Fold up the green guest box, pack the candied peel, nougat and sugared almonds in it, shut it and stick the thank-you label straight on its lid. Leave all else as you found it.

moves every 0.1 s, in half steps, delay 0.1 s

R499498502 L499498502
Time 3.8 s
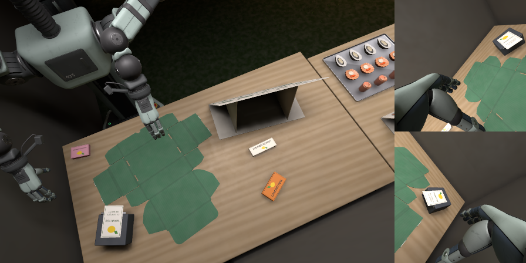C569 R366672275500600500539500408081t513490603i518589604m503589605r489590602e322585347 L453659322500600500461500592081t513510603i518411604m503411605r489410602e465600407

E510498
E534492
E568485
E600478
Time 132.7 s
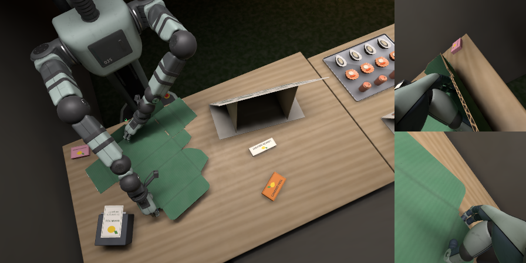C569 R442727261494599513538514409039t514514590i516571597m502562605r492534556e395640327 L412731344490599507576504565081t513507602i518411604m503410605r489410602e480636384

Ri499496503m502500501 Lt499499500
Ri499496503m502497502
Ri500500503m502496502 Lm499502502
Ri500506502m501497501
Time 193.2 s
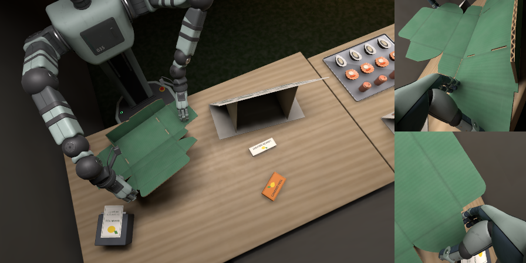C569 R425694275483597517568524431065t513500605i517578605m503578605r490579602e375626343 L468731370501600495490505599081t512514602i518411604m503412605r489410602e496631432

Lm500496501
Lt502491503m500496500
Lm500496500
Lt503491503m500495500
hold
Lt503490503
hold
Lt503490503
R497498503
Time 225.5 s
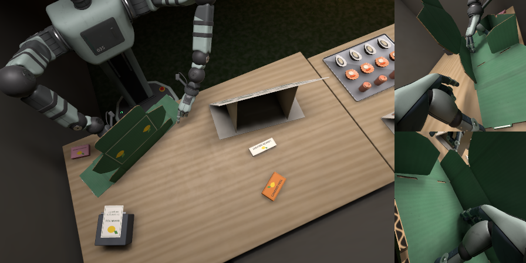C569 R411731328503600498594496465081t514488602i518589604m504589605r490590602e363619340 L469724363480597489532517593060t513510603i513411604m505464562r491466556e499633440

Rt501506501 L499500499
Rm499500501
hold
hold
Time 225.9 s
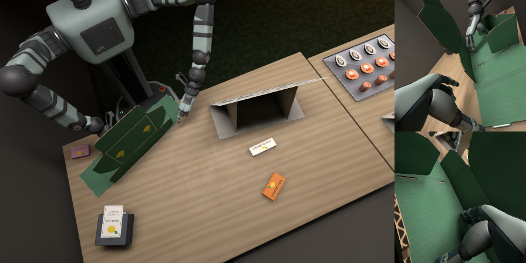C569 R411731328503600498594496465081t513488602i518589604m504590605r490590602e363619340 L470724363480597490531516594060t513510603i513411604m505464562r491466556e499633439

hold
hold
Rt501505501
hold
hold
Rm500500499
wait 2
Rm500500501
hold
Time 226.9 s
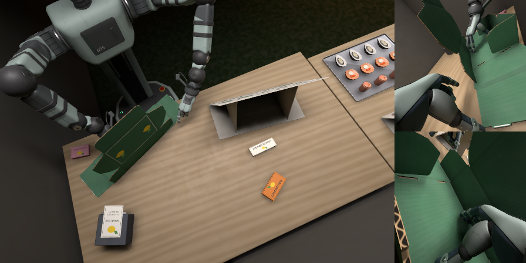C569 R411731328503600499594497465081t513488602i518589604m503590604r490590602e363619340 L470724363480597490531516594060t513510603i513411604m505464562r491466556e499633439

hold
hold
hold
hold
L492492512497496500500
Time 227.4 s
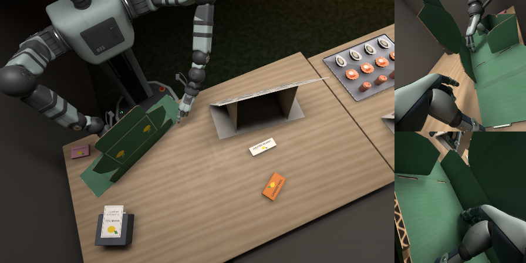C569 R411731328503600498594496465081t513488602i518589604m503590605r490590602e363619340 L470724363480597490531516594060t513510603i513411604m505464562r491466556e499633439

L482482528493490498500
L474470543489486494500
R499512501t500505501 L469462548488484492500
L463454540488482492500
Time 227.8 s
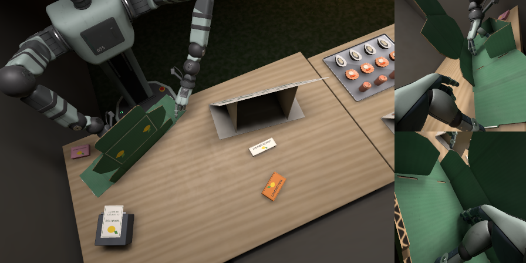C569 R411731328504600498594496465081t513488602i518589604m503590605r490590602e363619340 L466719369483597483525521595060t513510603i513411604m505464562r491466556e501631446

L459450524489484491500e500484535
L454446507489486491500
L451446494489486491500
L450454478490486493500
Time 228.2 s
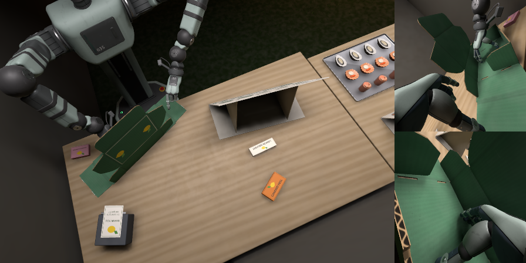C569 R411731328503600498594496465081t513489602i518589604m503590605r490590602e363619340 L457708373492596472515529595060t513510603i513411604m505464562r491466556e501627454

L450464464493488496500
Rm501499500 L451476450493492498500
L453484443494492500500
L453486443494492500500
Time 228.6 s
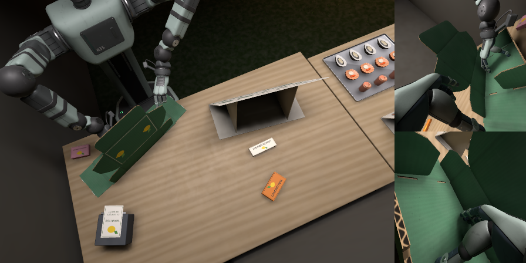C569 R411731328503600498594496465081t513488602i518589604m503590605r490590602e363619340 L447702364497594467508534594060t513510603i513411604m505464562r491466556e494618440

L454484445494492500500
L459488453496492501500
L470492465496494501500
L484496480
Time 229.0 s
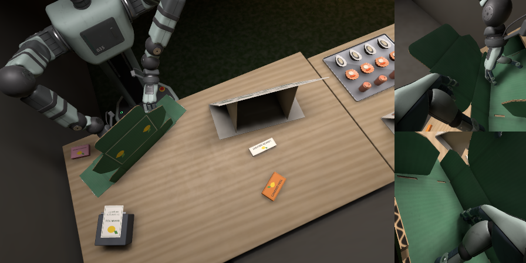C569 R411731328503600499594496465081t513488602i518589604m504590605r490590602e363619340 L439699354499593464503536593060t513510603i513411604m505464562r491466556e481611424

hold
hold
Rm500499501 L501500501
hold
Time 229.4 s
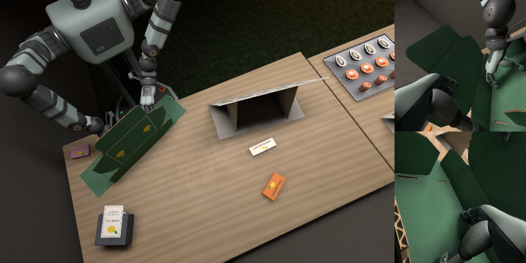C569 R411731328503600498594496465081t514488602i518589604m504590605r490590602e363619340 L437699352499593462502538593060t513510603i513411604m505464562r491466556e477611421

hold
L506498495
Rt499505500m499499500 L515498486
L523498481501498499500
L529496476503498500500
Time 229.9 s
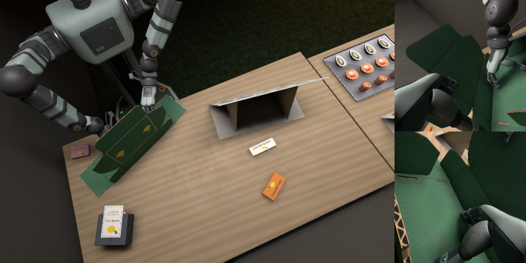C569 R411731328504600498594496465081t513489602i518589604m504590605r490590602e363619340 L438698351499593462502538593060t513510603i513411604m505464562r491466556e478611421

L529498473503496500500
Rt499506502 L529500473503496500500
L528502471503496500500
Rt499507502 L529504470504496502500e509512497
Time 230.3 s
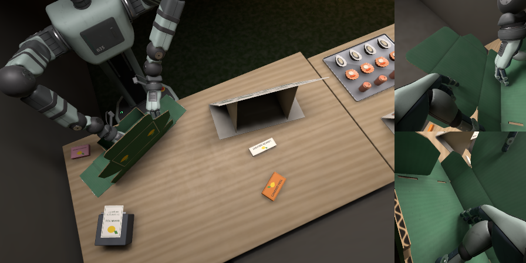C569 R411731328503600499594496465081t513488601i518589604m503590605r490590602e363619340 L445698345500593464500536593060t513510603i513411604m505464562r491466556e479612422

Rm500499501 L529508473506496500500
Rt500508502 L529510473506496500500i499500500
L526512473506496500500
L526514473506496500500
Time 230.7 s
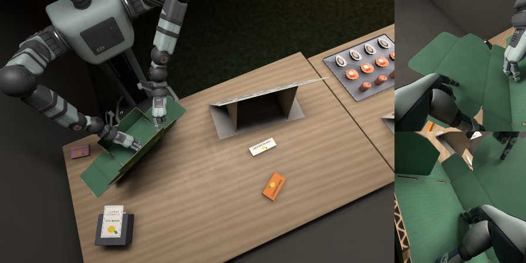C569 R411731328503600499594496465081t513489602i518589604m503590605r490590602e363619340 L451700339501595468497532595060t513510603i513411604m505464562r491466556e480614421

L526514473506496500500
L526514473506496500500
L525518474506496500500
L524520475506496500500
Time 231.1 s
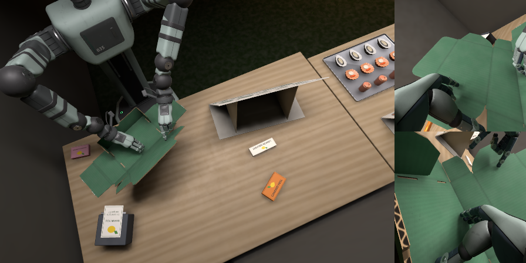C569 R411731328503600499594496465081t513489602i518589604m503590605r490590602e363619340 L456702334501596472495528596060t513510603i513412604m505464562r491466556e479616418

L519518479504496499500i500499499
Rt499507501 L516512485504498499500i500500499
L507506493i500501500
Rm501498501 L503502497i500502501
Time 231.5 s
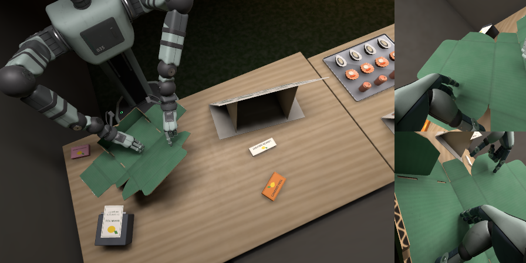C569 R411731328503600499594496465081t513489602i518589604m503590605r490590602e363619340 L461706329502597476492524597060t513510603i513412603m505464562r491466556e478619414

Li500504501
Rt499505501 Li500505502
hold
Rm500498500 Li500498500
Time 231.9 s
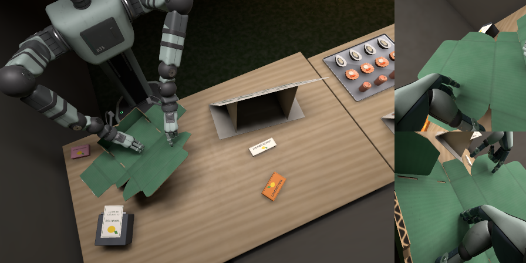C569 R411731328503600499594496465081t513489602i518589604m504590605r490590602e363619340 L461707329502597476492524597058t513510603i513415604m505464562r491466556e478620414

Rm500498500 Li500496499
Rt499506501 Li500495498
hold
Li500497499
Li500499500
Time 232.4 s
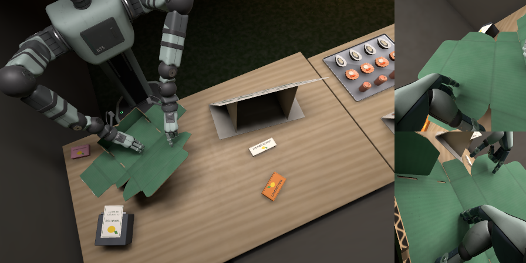C569 R411731328503600499594496465081t513489602i518589604m503590605r490590602e363619340 L461707329502597476492524597060t513510603i513412604m505464562r491466556e478620414

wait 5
Rt499505500
hold
Rm500497501
L499500501
Rt498506501 L494496505499500501500
L490490512497500500500
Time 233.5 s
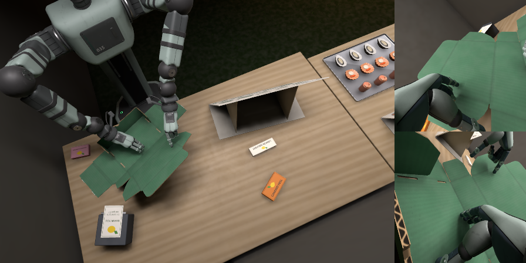C569 R411731328503600499594496465081t513489601i518589604m503590605r490590602e363619340 L461707329502597476492524597061t513510603i513411604m505464562r491466556e478620414

R499512501t498507502 L482482519494502500500
L475476526494504500500
Rt499508502 L472474529494504500500
L471476530494504500500e506484519
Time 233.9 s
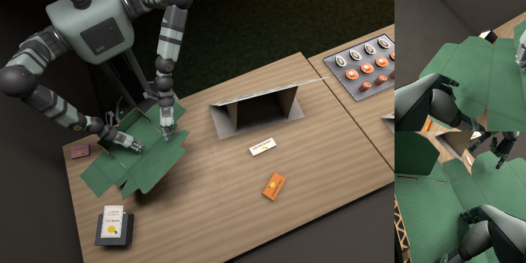C569 R411731328504600499594496465081t513488602i518589604m503590605r490590602e363619340 L458703332502596473494527596061t513510603i513411604m505464562r491466556e479617417

L471480530494504500500
Rt499508502 L472484532494504500500
L472488534494506500500
L473492539494506500500
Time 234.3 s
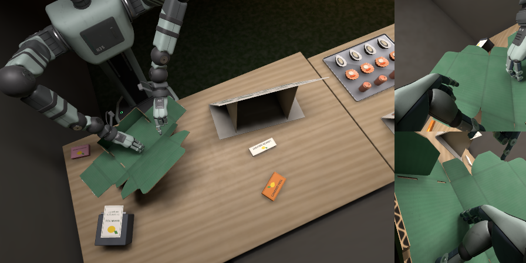C569 R411731328503600499594496465081t513489602i518589604m503590605r490590602e363619340 L451699340501595468497532595061t513510603i513411604m505464562r491466556e480613421

L476494542496506498500
Rt499509502 L481498545497506500500
L484500545500506500500
Rt499508501 L486502543501506501500
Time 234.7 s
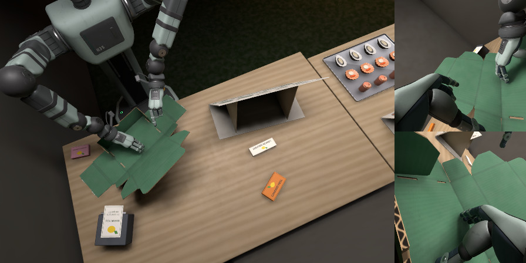C569 R411731328503600499594496465081t513489602i518589604m503590605r490590602e363619340 L446698349500594465501535594061t513510603i513411604m505464562r491466556e481611425

Rm501497501 L487504536501506501500
L490504528500506500500
L494502517
Rt499506501
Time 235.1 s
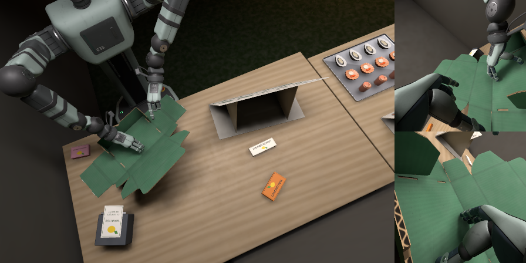C569 R411731328503600499594497465081t513489602i518589604m503590605r490590602e363619340 L444698356498594466505534594061t513510603i513411604m505464562r491466556e484611429

hold
hold
L500500500
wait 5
Rm500496501
hold
R499504501 L503498497503498500500
R499486501 L509492492506494500500
